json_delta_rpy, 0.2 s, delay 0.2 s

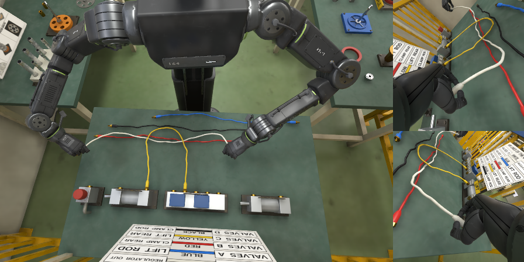R 300 -491 111, 13 -7 -99, 51 86 1, 3, tips 15 28 90, 15 49 92, 5 38 53, -8 36 47, -18 35 43. L 343 144 102, 15 4 -99, -30 95 -1, 4, tips 15 -28 90, 15 -50 91, 5 -38 53, -9 -36 47, -19 -36 43. Base. Camera 546 -10 950, -34 1 -94, 5 100 -1

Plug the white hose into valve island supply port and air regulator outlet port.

{"right": {"position": {"x": 12.1, "y": 10.2, "z": -16.3}, "rotation": {"roll": -0.3, "pitch": 0.0, "yaw": 7.6}, "grip": 0.00, "index": {"index_x": 0.4, "index_y": -0.9, "index_z": -0.4}}, "left": {"position": {"x": 17.6, "y": -18.3, "z": -13.8}, "rotation": {"roll": 0.4, "pitch": 0.0, "yaw": -7.3}, "grip": 0.00, "index": {"index_x": 0.5, "index_y": 1.2, "index_z": -0.4}}}
